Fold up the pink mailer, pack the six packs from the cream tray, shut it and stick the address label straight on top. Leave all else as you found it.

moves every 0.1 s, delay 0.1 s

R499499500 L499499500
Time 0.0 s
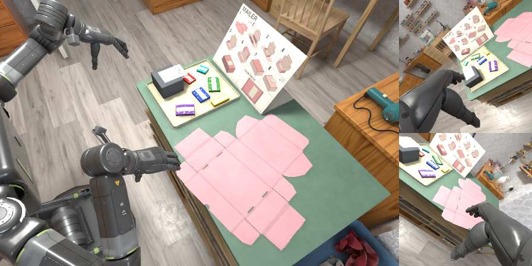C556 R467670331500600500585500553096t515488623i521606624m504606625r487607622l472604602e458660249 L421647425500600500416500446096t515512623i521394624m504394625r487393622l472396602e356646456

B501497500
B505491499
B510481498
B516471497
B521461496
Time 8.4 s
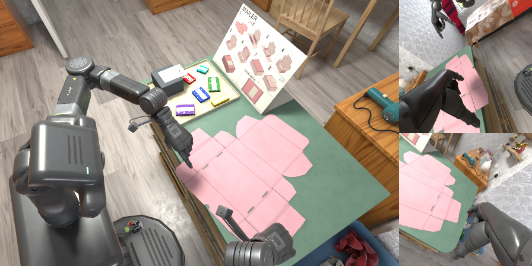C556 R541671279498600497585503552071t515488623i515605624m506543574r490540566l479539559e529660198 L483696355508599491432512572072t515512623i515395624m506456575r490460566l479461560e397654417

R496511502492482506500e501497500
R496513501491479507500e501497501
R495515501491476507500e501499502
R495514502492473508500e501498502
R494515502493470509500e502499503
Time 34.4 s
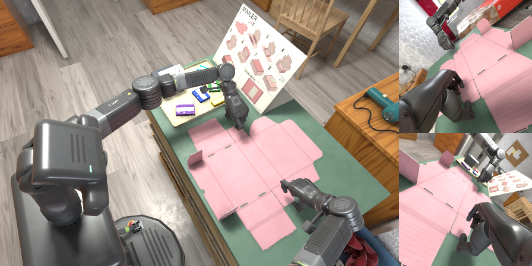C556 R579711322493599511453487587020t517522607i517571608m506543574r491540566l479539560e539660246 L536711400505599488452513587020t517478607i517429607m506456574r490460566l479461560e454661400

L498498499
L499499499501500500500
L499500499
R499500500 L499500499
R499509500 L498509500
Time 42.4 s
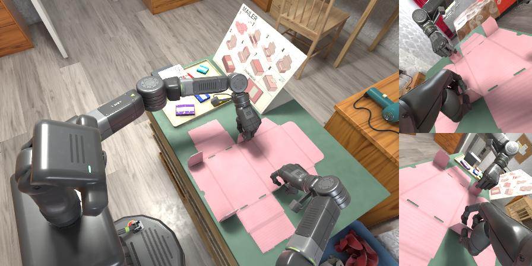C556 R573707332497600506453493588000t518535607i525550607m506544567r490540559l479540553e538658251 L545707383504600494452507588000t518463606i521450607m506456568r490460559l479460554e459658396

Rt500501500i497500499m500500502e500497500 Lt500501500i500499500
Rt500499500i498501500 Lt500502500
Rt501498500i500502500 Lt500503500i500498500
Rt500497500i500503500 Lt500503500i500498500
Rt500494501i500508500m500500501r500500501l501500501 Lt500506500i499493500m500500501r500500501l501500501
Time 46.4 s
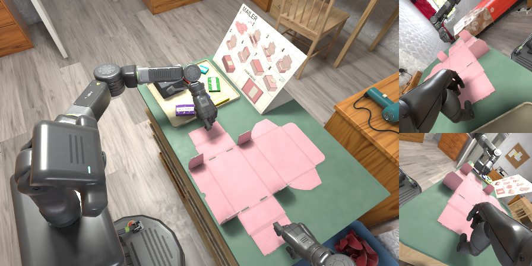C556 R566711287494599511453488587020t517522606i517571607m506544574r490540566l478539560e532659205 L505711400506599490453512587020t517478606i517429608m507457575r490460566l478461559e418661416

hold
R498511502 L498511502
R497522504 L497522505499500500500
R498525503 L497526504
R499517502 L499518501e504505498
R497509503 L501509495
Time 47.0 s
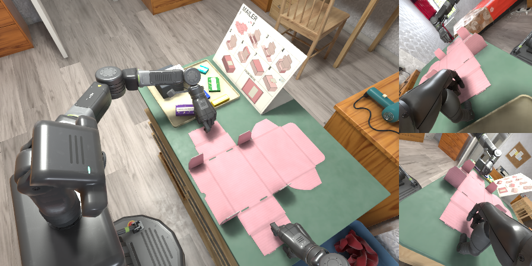C556 R566718288494599511452488587020t517522606i517571607m506544574r490540566l478539560e533663207 L504718401506599489453512587020t517478606i517429608m507457575r490460566l478461559e418665415

R495503506 L503502492
R494502509t500500501 L504502490
R494502510 L505502490
Lt500500501
R495502505t500501501 L502501494
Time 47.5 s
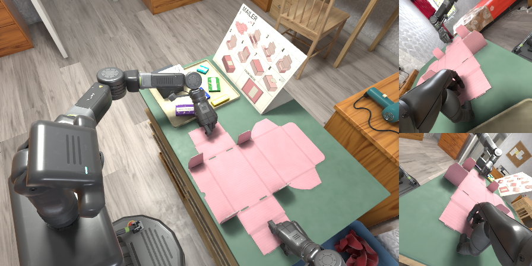C556 R565720290495599510453489587021t517521606i517571607m506544574r490540566l478539560e533663208 L506720399506599490452512587021t517479606i517429608m507457575r490460566l478461559e420665414

R496498504 L502498495t499497500
R496493504t500503500 L502493494
R496489504 L502488494t499496499
R495485505t500505498 L501485494t499495498
R494483506t500506497 L502483493t499494498
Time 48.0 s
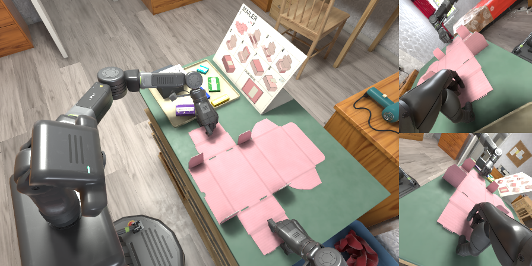C556 R564718291495599510453489587024t517519608i517571607m506544574r490540566l478539560e533663208 L506719398505599490452512587023t517481608i517429608m507457575r490460566l478461559e420664415

R494482508t500508497 L503482490t499493497
R493482511 L505482487t499492497
R492482513t499509496 L506482485t500491496
R490484516t499510496e504492507 L508483482t500490496
R488486518t499511496 L510486480t500490496
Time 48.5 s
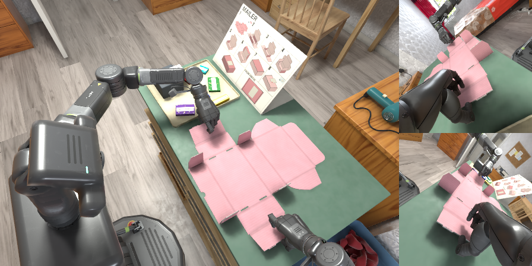C556 R563710293495599510453489588025t518518608i517571607m506544574r490540566l478539560e533660208 L507710396506599490452512587024t516482608i517429608m507457575r490460566l478461559e420661415

R488490519 L510491480t501490498e511495499
R489494519t500508498 L510495481t501492498
R490497519 L509497481
R490499517t500503500 L508498483t500498501
R493499511t499499502 L505499488t500501502
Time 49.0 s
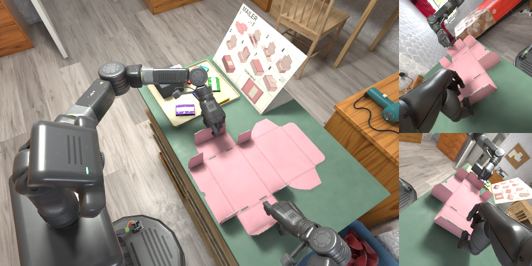C556 R558703302495599510453488587014t517529602i517571607m506544574r490540566l478539560e535657212 L512704387506599489453512587013t517471602i517429608m507457575r490460566l478461559e424659415

R496499504t499497503 Lt500504504
Rt499495505 Lt500505504
Rt500495505 Lt500506505
Rt500494505 Lt500506504
Rt500494504 Lt500506504
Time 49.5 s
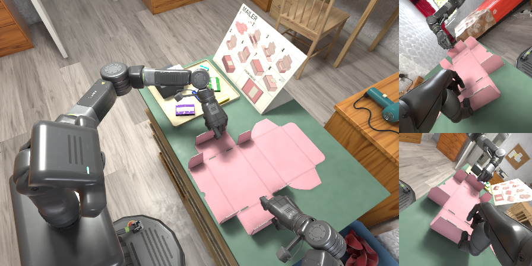C556 R557703305495599511452488587015t516527605i517571607m506544574r490540566l478539560e536657213 L513703384506599489453512587015t517473604i517429608m507457575r490460566l478461559e425659414

Rt500494504 Lt500506504
Rt500494503 Lt500506503
hold
Rt501495503
hold
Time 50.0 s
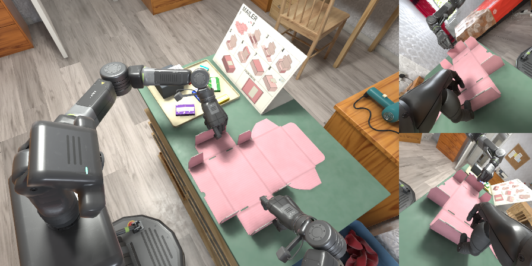C556 R557702305495599511453488587020t516522606i517571607m506544574r490540566l478539560e536657214 L513702384506599489453512587020t516478606i517429608m507457575r490460566l478461559e425659414

hold
Lt501503503
R499494500 L498495501
R499475499 L496479505
R493465511500500500500t499493501i499506500e503483507 L491470512497501499500
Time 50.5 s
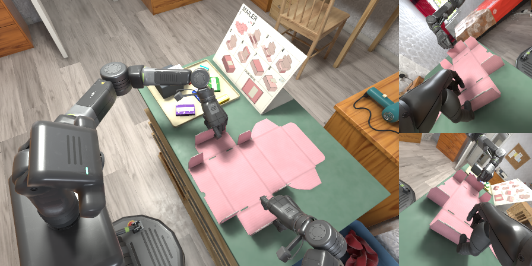C556 R557702304495599510453488587022t517520608i517571607m506544574r490540566l478539560e536657214 L513702384506599490453512587022t517480607i517429608m507457575r490460566l478461559e425658414

R482471529498501498500t498490505i498512507 L484473522494500496500t500498499
R472487547495500497500t498489511i498516516 L478486531490500494500t500497498
R469496557494500497500t499488514i499514516 L475496537488500493500e477507504
R471502557495500497500t502484510i500516509 L480500531489501495500e483505502
R474510549496501497500t501485504i501513502 L489500516
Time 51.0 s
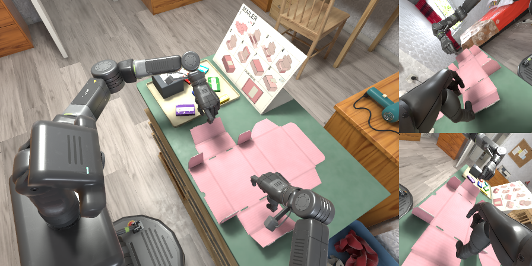C556 R548691321497600505452495588046t515506620i514590623m506544574r490540566l478539560e539650226 L506692396513597478454526585021t517479607i517429608m507457575r490460566l478461559e416658416

R480520536497501498500e501502536
R488532520t499496500e500510522
R494542508e499519511
R498548502e498525505
R499542500e498522503
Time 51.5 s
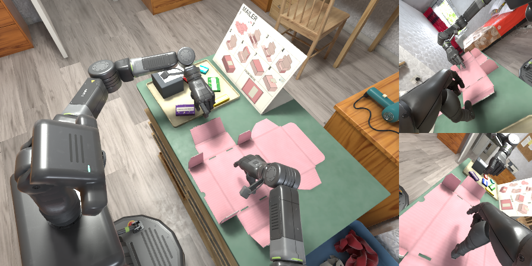C556 R540704337500600499453501588068t515490624i515603625m506544574r490540566l478539560e540653242 L503693400514595473456531584021t517478607i517429608m507457575r490460566l478461559e415658417

R499529499
R500516498 L499499499
R500514498t502501500
R500516498t501502501
Rt500503501
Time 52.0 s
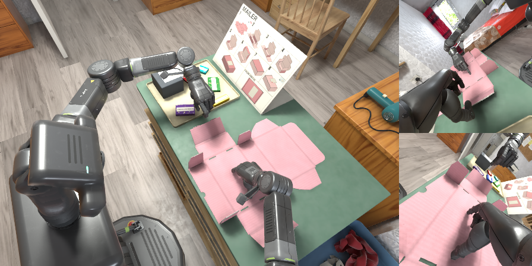C556 R539716338500600501453499588069t516488623i515602625m506544574r490540566l478539560e539659242 L503692400514595473456531584021t517478607i517429608m507457575r490460566l478461559e415658417

R501517497t499504502 L502501500500500500500
Rt499505501
Rt499506501i499502499 L501499500
Rt498506502
Rt498506502i498502499
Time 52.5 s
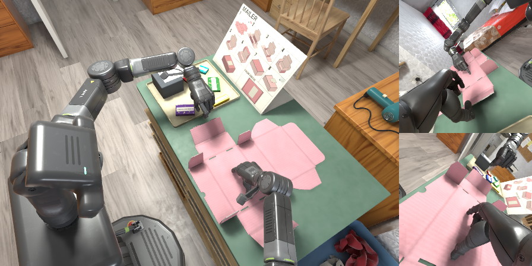C556 R539716338500600502453498588069t516488623i516602625m506544574r490540566l478539560e539660243 L503693400515595473456531584021t517478607i517429608m507457575r490460566l478461559e415658416

R500516497
Rt498507502 L503499501
Rt498508502
Ri499501499
Rt498509502i499499500
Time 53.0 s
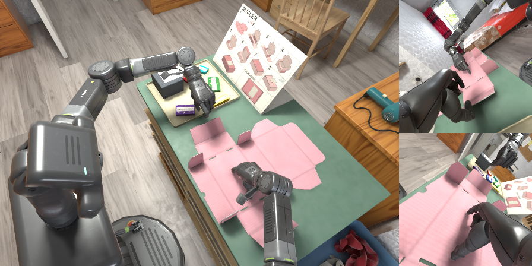C556 R539716338500600502453499588069t515488623i515602625m506544574r490540566l478539560e539660243 L503692400515595473456531584021t517478607i517429608m507457575r490460566l478461559e416658416

Ri499498500
Rt498510502i499496501
Ri499494502 Lt500500502i499497504m499500502
Rt498511503i499493502 Lt500507511i499488513m499498516r500502510l500500502
Rt498512503i499491502 Lt502520516i501476516m498479539r498493535l501502521
Rt498513503i499491502 Lt499529513i504474511m498455546r497468552l498483544
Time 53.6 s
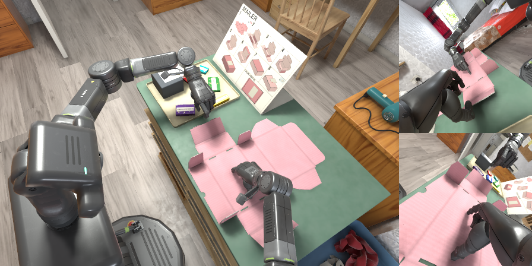C556 R539716338500600502453499588070t515488623i515602625m506544574r490540566l478539560e539660243 L503692400515595473456531584024t517480611i516424614m506457580r490461568l478461560e416658416

Rt498513503i499490502 Lt499525505i505480503m499446532r495440543l492448544
Rt498514503i499489502 Lt498513501m500458511r498446520l492436520
Ri499488502 Lt498506499i502496499m500477500r501466503l495456499
Rt498515504i500487503 Lr502484498l501483494
Rt498516504 L501500500t499497501i500502501m500501500r501499499l501505502
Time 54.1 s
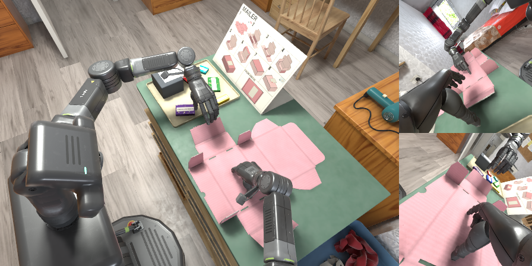C556 R539716338500600502453498588069t515488623i515601625m506544574r490540566l478539560e539660243 L503692400515595473456531584096t516511624i521395624m504400626r486404623l472407607e416658416

L502508498t500491501i500507501m500509500r500508499l501505502
Rt498517504 L503518496t500489501i500512501m500512500r500511500l500504502
L504526494t500488500i500512500m500511500r500511500l500505502
Rt499517504 L504528494t500489500i500511500m500512500r500511500l500509503
Rt499518504 L505530493t500496500i500501500m500502500r500505500l500506502
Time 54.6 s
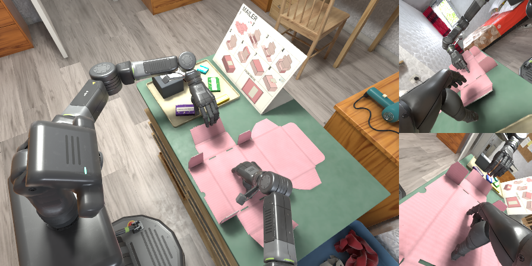C556 R539716338500600502453498588068t515489623i515601625m506544574r490540566l478539560e539660243 L504698399515595473456531584078t515500625i521407626m504406625r488407622l472406607e416661416

L505530492t500494500i500503500m500502500r500505500l500504501
Rt499518504 L504521493t500497500i500503500m500503500l500502500
Rt499519504 L502509497t500496500m500505500r500503500
Li500504500m500505500
L501500500t500496500i500502500m500501500r500503500l500502500
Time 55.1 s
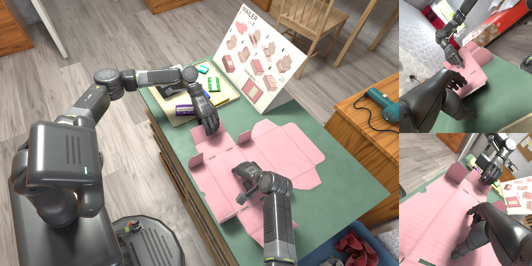C556 R539716338500600502453499588068t515489623i515601625m506544574r490540566l478539560e539660243 L506710396515595473456531584063t515492625i521414626m504414625r488415622l472414609e417666415

Rt499520503 Lt499500500i500500499m500501500r500501500l500501500
Lt500496500i500504500m500505500r500505500l500505500
Lt500496500i500505500r500505500l500505500
Rt499521504 Li500505500m500505500r500505500l500505500
Lt500496500i500505500m500505500r500505500l500505500
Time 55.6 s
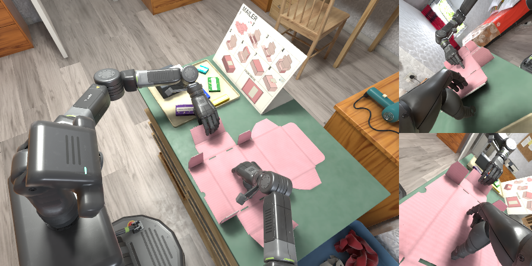C556 R539716338500600501453499588068t515489623i515601625m506544574r490540566l478539560e539660243 L506710396515595473456531584052t515487625i521419625m504420626r488421622l472420609e417666415

Rt499522504 Lt500496500i500505500m500505500r500505500l500505500
Lt500496500i500505500m500505500r500506500l500505500
Lt500496500i500505500m500505500r500506500l500505500
Lt500496500i500505500m500506500r500506500l500505500
Rt499522504 Lt500495500i500505500m500505500r500506500l500505500
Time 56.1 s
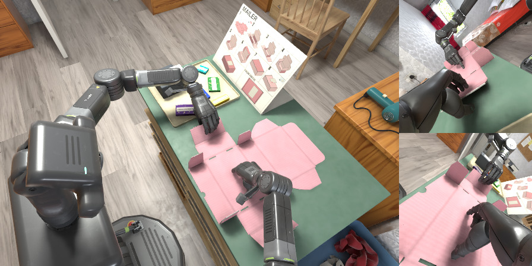C556 R539716338500600501453499588068t515489624i515601625m506544574r490540566l478539560e539660243 L506710396515595473456531584039t515481625i521427625m504428626r488429622l472428609e417666415

Rt499523504 Lt500495500i500505500m500506500r500506500l500505500
Lt500495500i500505500m500506500r500506500l500505500
Lt500495500i500505500m500506500r500506500l500505500
Lt500495500i500505500m500506500r500506500l500505500
Lt500494500i500505500m500506500r500506500l500506500
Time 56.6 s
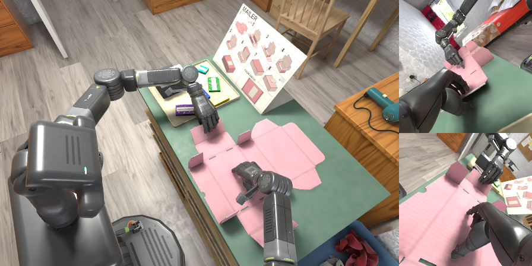C556 R539716338500600501453499588067t515490624i515602625m506544574r490540566l478539560e539660243 L506710396515595473456531584023t515474625i521435625m504437626r488439622l472436609e417666415

Rt499523504 Lt500494500i500505500m500506500r500506499l500506500
Lt499494500i500505500m500506500r500506499l501506500
Rt498524504 Lt499494500i500505500m500506500r500505500l501506500
Lt500494500i500505500m500506500l500505500
Lt500499499i500505500m500501499r500502500l500503500
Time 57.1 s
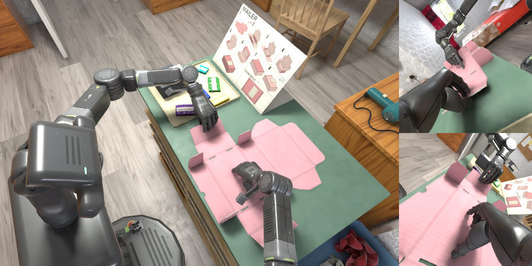C556 R539716338500600501453499588067t515491624i515602625m506544574r490540566l478539560e539660243 L506710396515595473456531584008t515467625i521443626m504444627r488447622l473445609e417666415

Lt500499499i500506500r500500499
Lt500493498i500501499m500505498r500502499l500503500
Lt501487497i500503498m500506498
Lt502482495i500505497m500506498
Lt502482494i499507497m500507497r500502499
